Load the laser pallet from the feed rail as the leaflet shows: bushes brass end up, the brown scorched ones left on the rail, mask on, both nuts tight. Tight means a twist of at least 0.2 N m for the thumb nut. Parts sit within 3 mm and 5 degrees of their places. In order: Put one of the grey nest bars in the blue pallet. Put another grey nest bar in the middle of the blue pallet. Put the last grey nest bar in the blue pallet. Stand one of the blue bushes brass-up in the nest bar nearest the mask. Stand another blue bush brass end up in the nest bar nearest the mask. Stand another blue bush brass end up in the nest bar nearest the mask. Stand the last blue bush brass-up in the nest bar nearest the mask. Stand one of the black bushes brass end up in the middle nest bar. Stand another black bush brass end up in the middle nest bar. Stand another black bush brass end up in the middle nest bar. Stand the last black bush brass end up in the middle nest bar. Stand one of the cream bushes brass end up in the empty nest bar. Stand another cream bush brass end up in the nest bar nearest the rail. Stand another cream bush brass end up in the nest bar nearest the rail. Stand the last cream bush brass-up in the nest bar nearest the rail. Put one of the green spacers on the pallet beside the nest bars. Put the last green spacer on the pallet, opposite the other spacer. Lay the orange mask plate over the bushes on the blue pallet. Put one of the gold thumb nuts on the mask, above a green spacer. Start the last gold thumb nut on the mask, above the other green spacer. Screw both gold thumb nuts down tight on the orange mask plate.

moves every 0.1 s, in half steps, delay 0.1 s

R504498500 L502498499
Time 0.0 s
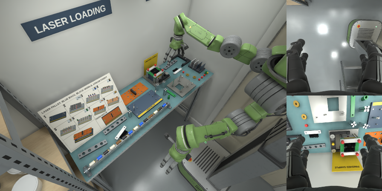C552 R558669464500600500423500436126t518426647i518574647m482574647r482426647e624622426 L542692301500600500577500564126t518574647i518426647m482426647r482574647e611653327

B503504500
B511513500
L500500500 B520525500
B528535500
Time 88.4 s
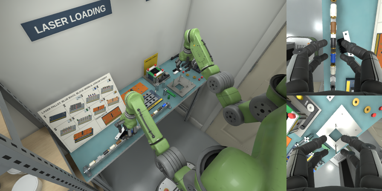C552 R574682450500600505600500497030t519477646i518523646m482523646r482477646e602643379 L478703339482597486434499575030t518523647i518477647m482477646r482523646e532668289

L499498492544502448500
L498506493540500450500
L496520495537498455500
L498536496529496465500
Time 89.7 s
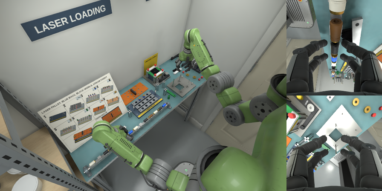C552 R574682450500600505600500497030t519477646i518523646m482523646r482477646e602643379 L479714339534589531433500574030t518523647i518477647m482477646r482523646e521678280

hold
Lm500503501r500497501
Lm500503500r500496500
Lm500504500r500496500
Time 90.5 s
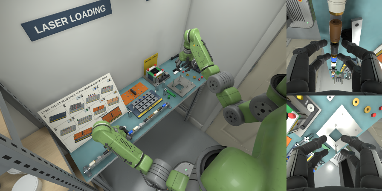C552 R574682450500600505600500497030t519477646i518523646m482523646r482477646e602643379 L479714339534589531433500574030t518523647i518477647m482485648r482515648e521678280

Lm500507498r500494498
Lr500493498
Lm500507498
L501498498
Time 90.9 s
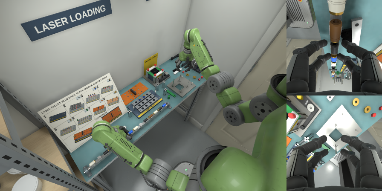C552 R574682450500600506600500497030t519477646i518523646m482523646r482477646e602643379 L479714339534589531433500574030t518523647i518477647m482486648r482514647e521678280

L501492498
L501482498
L503468502498500503500
L507456508495502506500
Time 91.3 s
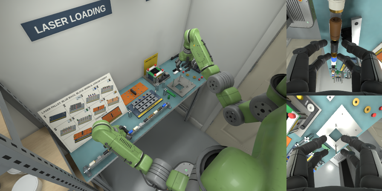C552 R574682450500600505600500497030t519477646i518523646m482523646r482477646e602643379 L479712339534589531433500574030t518523647i518477647m482486648r482514648e521677280

L513444523488504516500
L520438540482504527500
L525446559475508539500
L528456572470512545500
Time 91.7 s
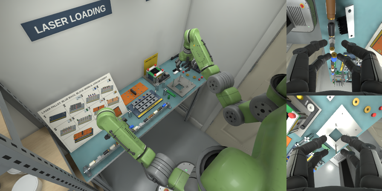C552 R574681450500600506600500497030t519477646i518523646m482523646r482477646e602643379 L481701344523595522435498576030t518523647i518477647m482486648r482514648e522669284

L529466580470514550500
L526474585471518551500
L520482589474522551500
L516488588477524550500
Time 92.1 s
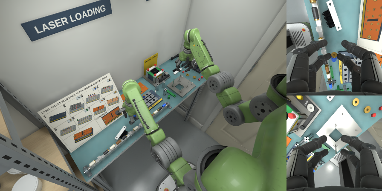C552 R574682450500600506600500497030t519477646i518523646m482523646r482477646e602643379 L485694361488599499445495583030t518523647i518477647m482486648r482514648e528660299

L515498589478526549500
L512506590479526547500
L512516587479528547500
L512524583481528548500
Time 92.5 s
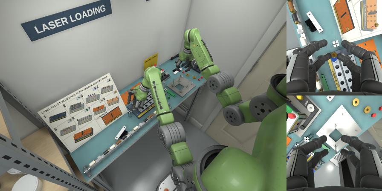C552 R574682450500600506600500497030t519477646i518523646m482523646r482477646e602643379 L488693381452587486464495593030t518523647i518477647m482486648r482514648e536658316

Re498502503 L511534574484526548500e538492549
L510540563487522543500
L509544547492518534500
L506544532496514525500
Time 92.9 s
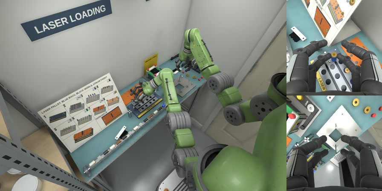C552 R574681450500600506600500497030t519477646i518523646m482523646r482477646e602643379 L490698398423562486482500598030t518523647i518477647m482486648r482514648e544656329

L502538517499510514500
L499530504500506507500
L498518496
hold
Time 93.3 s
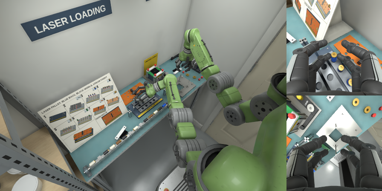C552 R574682450500600505600500497030t519477646i518523646m482523646r482477646e602643379 L491706404414551490489501599030t518523647i518477647m482486648r482514648e547657334

hold
L498500496
hold
hold
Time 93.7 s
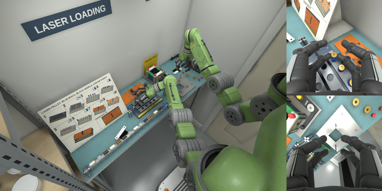C552 R574682450500600505600500497030t519477646i518523646m482523646r482477646e602643379 L491707404414551491490501599030t518523647i518477647m482486648r482514648e547657334

hold
hold
L499496494
L498496493
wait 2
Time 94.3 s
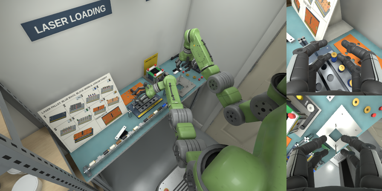C552 R574682450500600505600500497030t519477646i518523646m482523646r482477646e602643379 L490707404415551491490501599030t518523647i518477647m482486648r482514648e547657333

hold
L502500497501500506500
L504504498501500508500
L502508497501500506500
